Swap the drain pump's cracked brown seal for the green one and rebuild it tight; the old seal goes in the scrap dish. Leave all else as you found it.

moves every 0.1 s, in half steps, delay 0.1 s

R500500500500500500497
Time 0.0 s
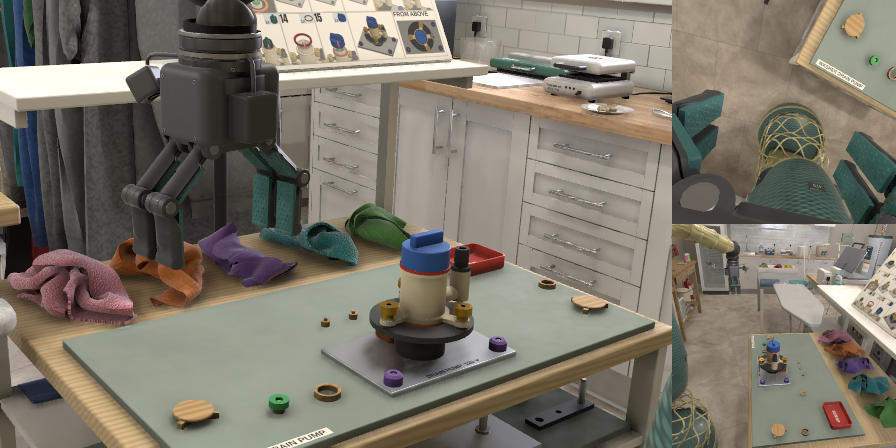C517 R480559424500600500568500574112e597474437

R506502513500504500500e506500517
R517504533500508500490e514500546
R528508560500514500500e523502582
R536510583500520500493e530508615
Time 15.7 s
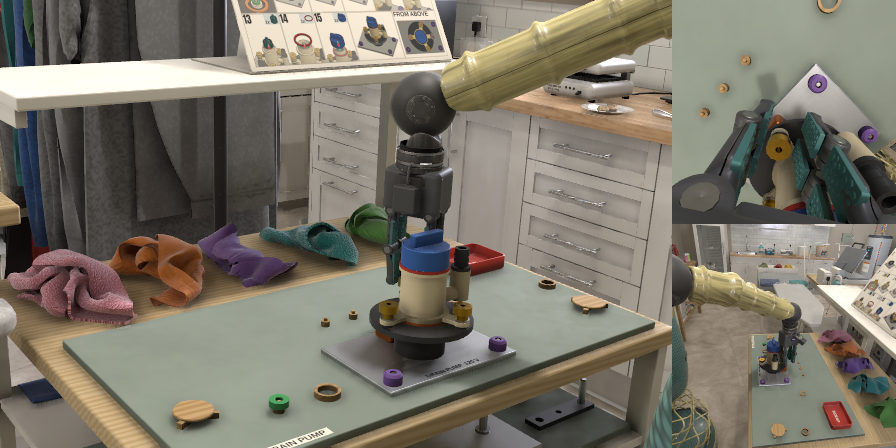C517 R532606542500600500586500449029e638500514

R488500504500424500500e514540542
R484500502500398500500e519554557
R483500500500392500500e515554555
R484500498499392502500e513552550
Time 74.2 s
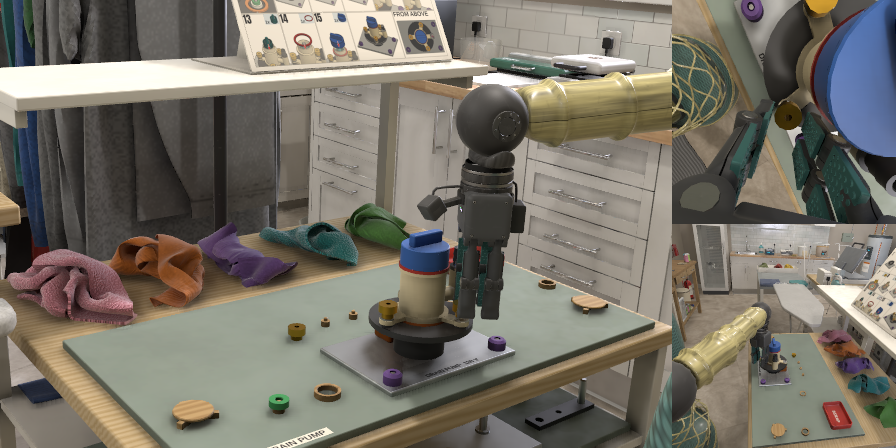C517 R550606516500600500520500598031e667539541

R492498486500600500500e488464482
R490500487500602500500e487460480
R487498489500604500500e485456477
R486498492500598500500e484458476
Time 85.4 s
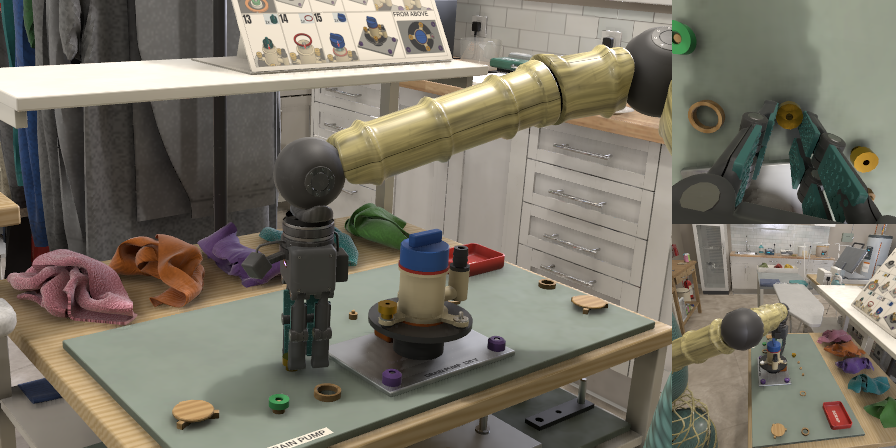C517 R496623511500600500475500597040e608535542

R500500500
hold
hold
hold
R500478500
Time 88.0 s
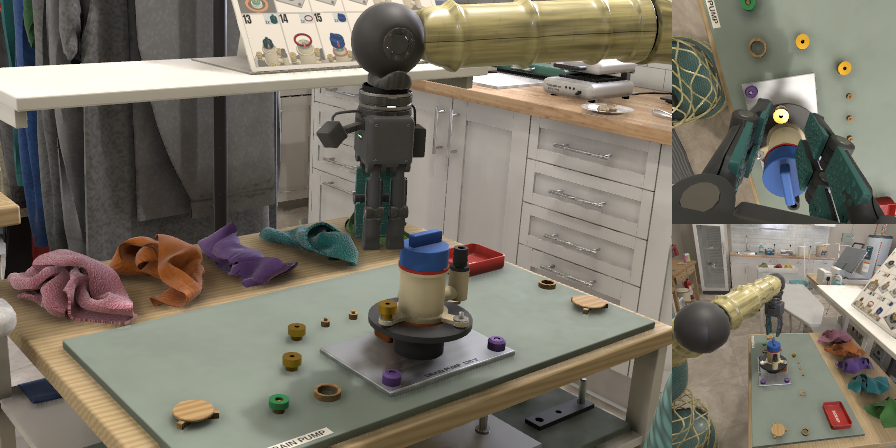C517 R517586515500600500483500599036e635525538

R500572504500524500500e497518512
R499568504500530500494e494512509
R500560504500536500500
R500546504499538502496
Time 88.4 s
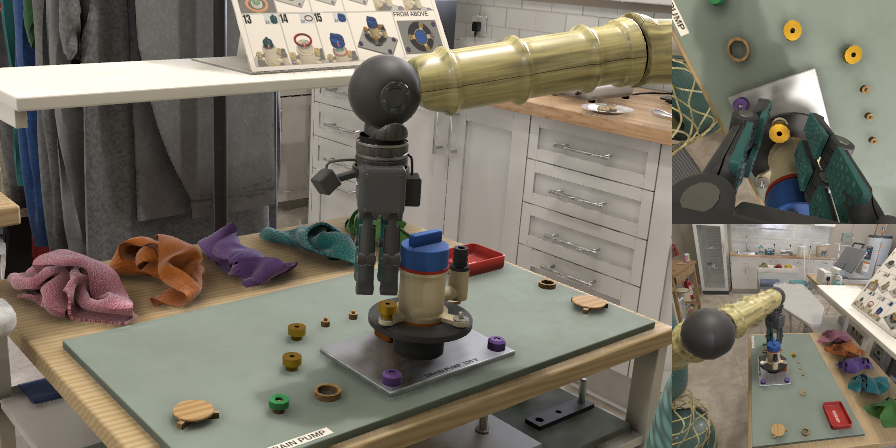C517 R517601516500600500505500600033e634528539

R502532505499532502500
R501522503500524500500
hold
R500502500500504500500
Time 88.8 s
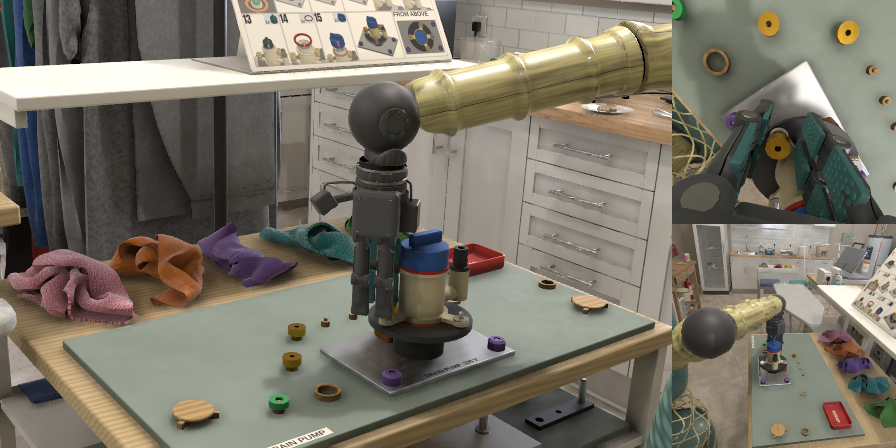C517 R517607517500600500523500597032e634527539

hold
R500500500
R499500497500492500484
R498500493500456500500e497518512
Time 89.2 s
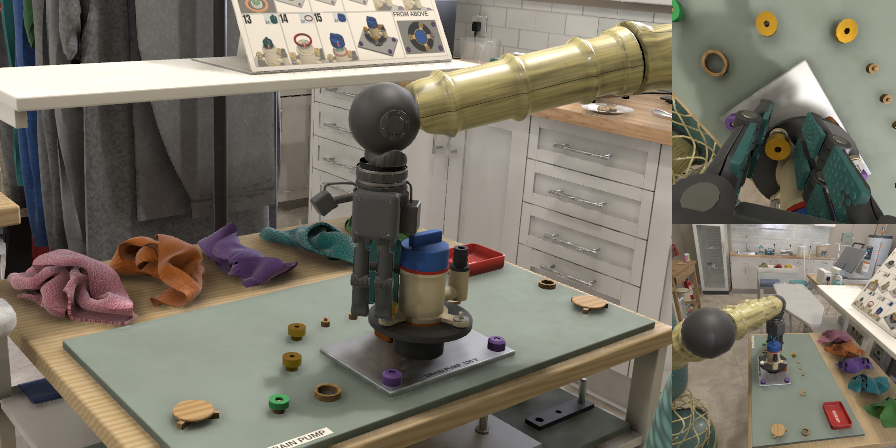C517 R518607517500600500521500598031e634527539

R499498487500416500500
R500498485500396500500e498536523
R504498484500392500500e499538523
R506498485500394500492e505536521
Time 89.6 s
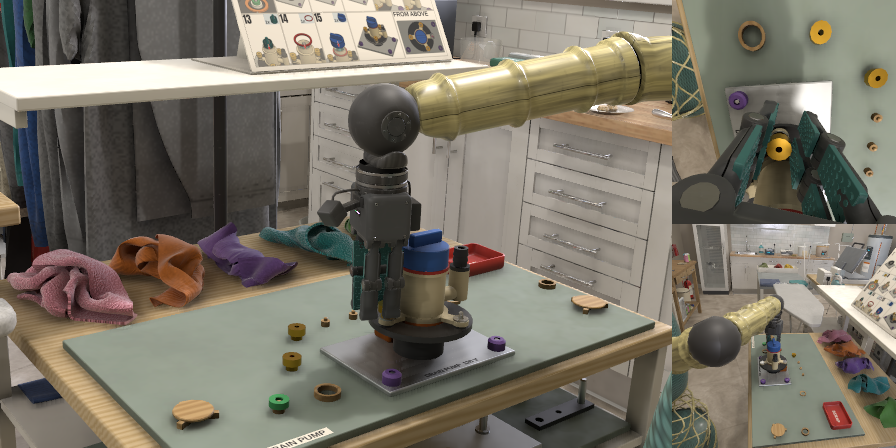C517 R518606514500600500453500589024e633534543

R510498487500394500500e507536520
R513498488500392500500e510536519
R514498491500398500500e510532517
R511498494498422499500
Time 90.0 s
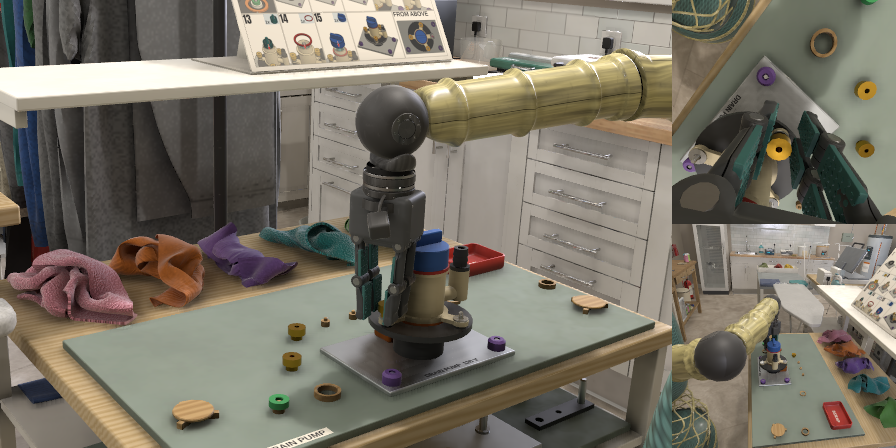C517 R520606512500600501405500530024e635541547

R508498497498456499515
R498498499500518500508
R489498500500574500500e492478488
R483498504500602500500e489472485
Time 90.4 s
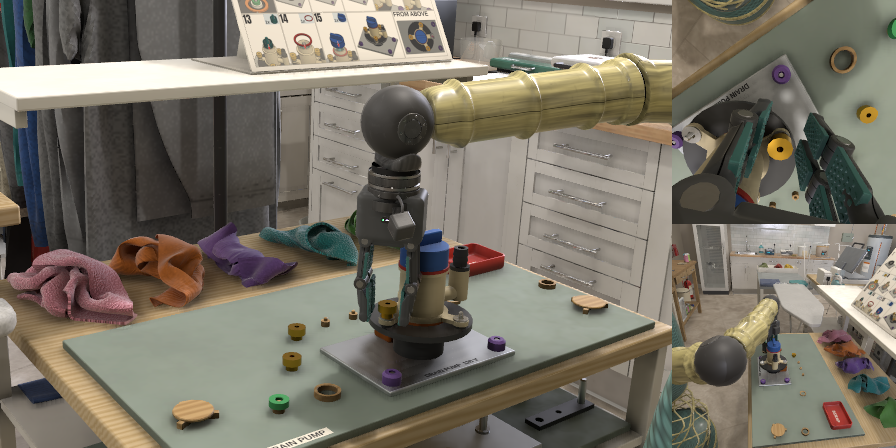C517 R520606512500600500407500536032e635540547

R486500508500608500500e490468483
R489498511500606500500e494466483
R491498512500604500500e497466481
R492500514500606500500e500464478
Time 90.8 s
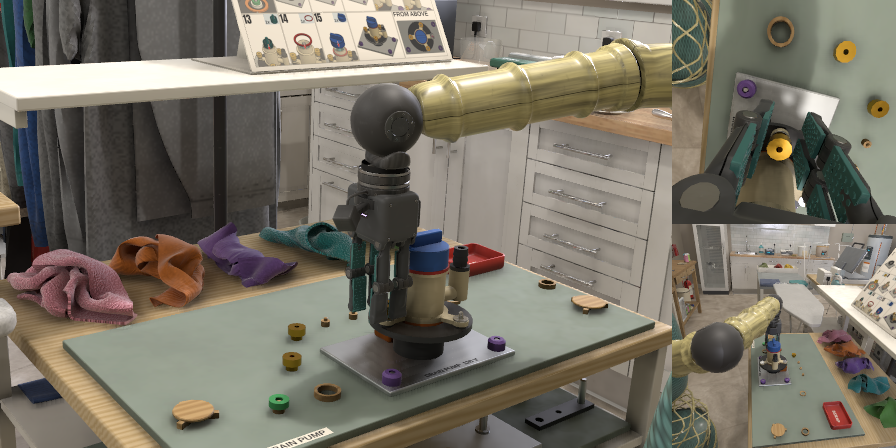C517 R518606514500600500461500592032e633533543

R497500514500602500500e502468479
R500498511500578500500e504476484
R500498506500544500484e504484491
R499500497500480500500
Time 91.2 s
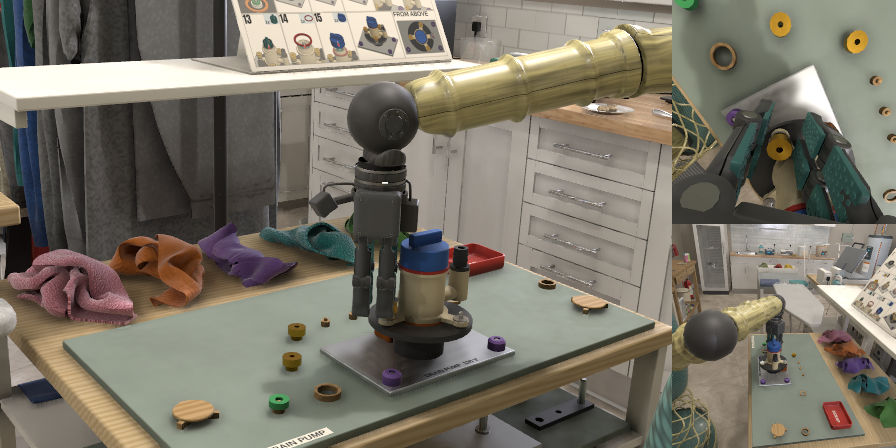C517 R517606516500600500517500598032e633528540

R499500487502420501500e498526516
R502500484500394500500e499538523
R505500483500388500500e501540524
R508500486500388500500e504538523
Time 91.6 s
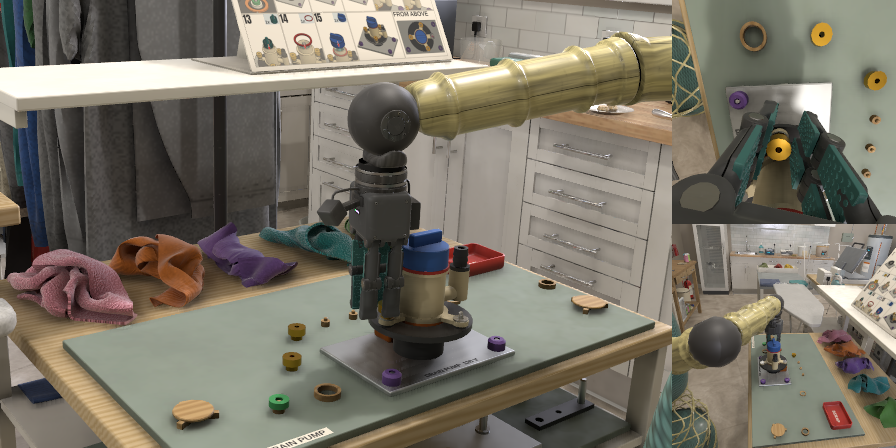C517 R518606514500600501451500587024e633534544

R511500487498388499500e509536521
R514500491498388499500e510536519
R516500493498390499500e510538519
R512500498498418499500e508528514
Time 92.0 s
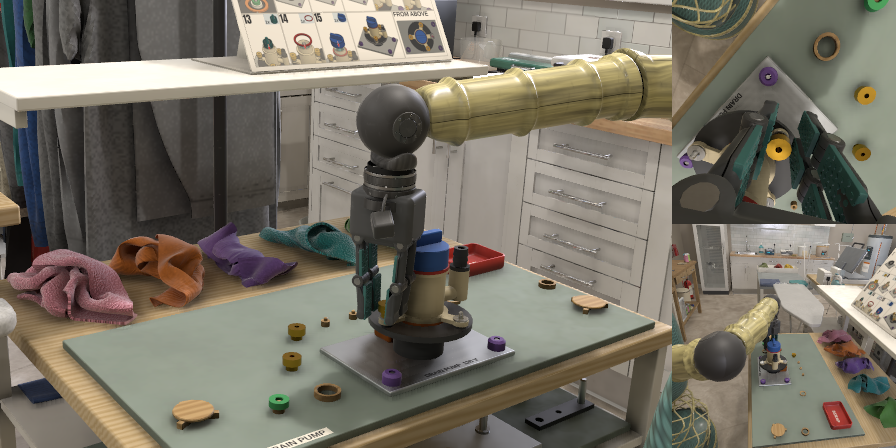C517 R521606511500600500403500523024e635542548

R504500500500460500500e504514506
hold
R500500500
hold
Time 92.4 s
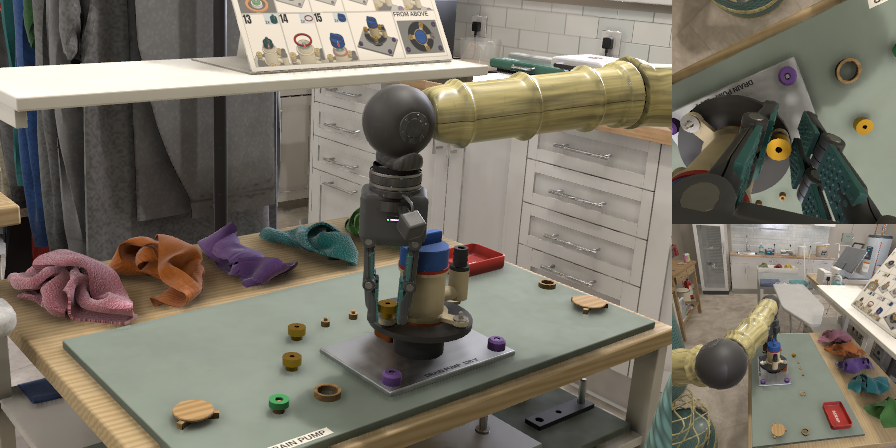C517 R521606511500600500400500505024e636544548

R496500500500524500514
R488500502500566500508
R485500505500596500500e486472486
R487498506500606500500e491470486
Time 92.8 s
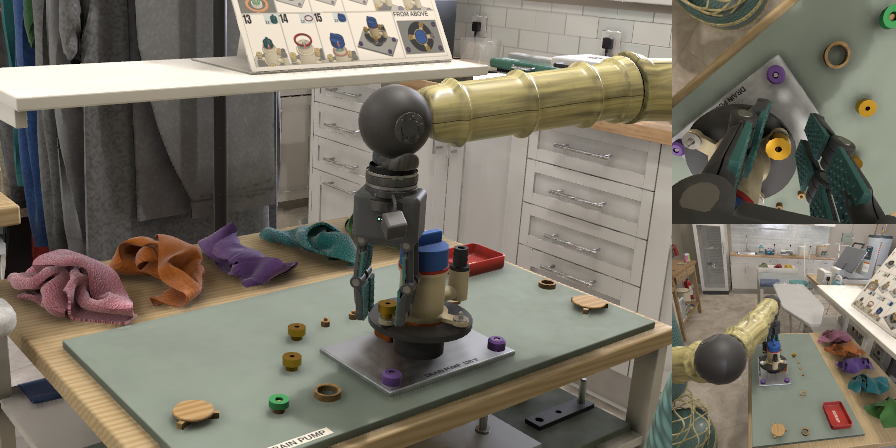C517 R519606512500600500411500546032e634540547

R489498511500606500500e494468483
R490498513500606500500e495466481
R493500512500608500500e497466480
R495500513500606500500e499466480
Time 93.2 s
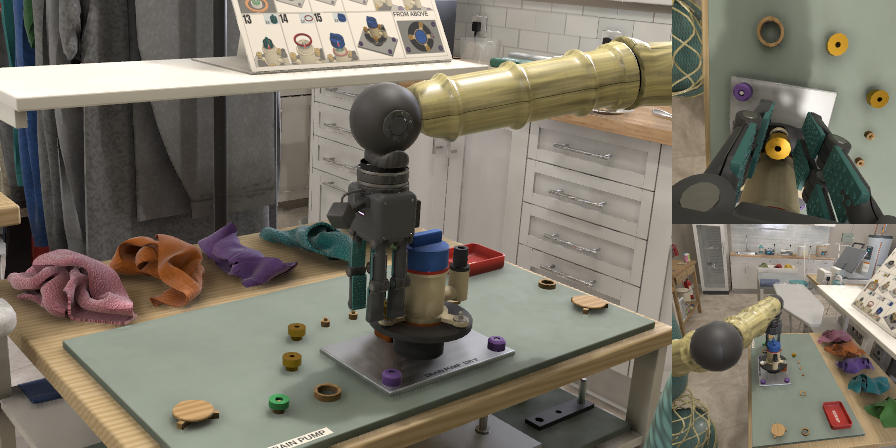C517 R517606515500600500471500596032e633533543

R497498512500590500500e500472483
R499498508500566500500e501478486
R500500500502514501484e501496496
R501500492502448501500
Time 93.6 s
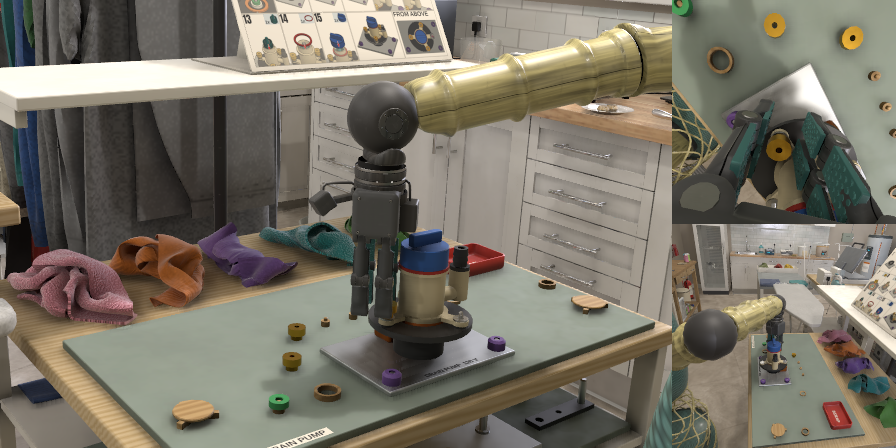C517 R517606516500600500515500599028e634529540

R501500487500408500500e497530518
R504500484500396500500e499538523
R508500486500394500500e502536522
R510500487500392500500e503536520
